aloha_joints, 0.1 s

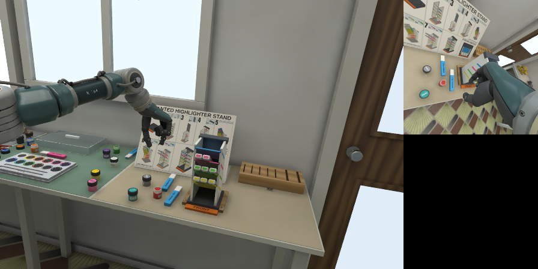R joints 98 116 -89 97 75 -64 15, 309 -661 238, -5 -4 -100, 83 -55 -2, 18, tips 15 24 124, 15 70 126, 6 44 74, -10 41 66, -22 39 60. Torso joints 710. Base. Camera -439 -967 542, 93 19 -32, 23 -97 8
[1.706, 2.020, -1.556, 1.693, 1.301, -1.124, 0.269, 0.18, 0.015, 0.024, 0.124, 0.015, 0.070, 0.126, 0.006, 0.044, 0.074, -0.010, 0.041, 0.066, -0.022, 0.039, 0.060, 0.710, 0.000, 0.000, 0.000]

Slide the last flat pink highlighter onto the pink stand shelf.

[1.720, 2.023, -1.594, 1.771, 1.441, -1.086, 0.043, 0.18, 0.015, 0.024, 0.124, 0.015, 0.070, 0.126, 0.006, 0.044, 0.074, -0.010, 0.041, 0.066, -0.021, 0.039, 0.060, 0.710, 0.000, 0.000, 0.000]
